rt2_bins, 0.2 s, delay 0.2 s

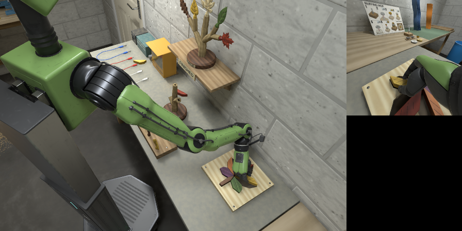R 301 -629 44, 0 -46 -89, -100 -1 0, 9, tips 15 29 124, 16 62 126, 7 45 63, -10 43 55. Base. Camera -234 -550 986, 56 32 -77, 50 -87 0

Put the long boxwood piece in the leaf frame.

0 128 128 126 128 128 130 255 128 128 128 128 128 128 128 128 128 128 128 128 128 128 128
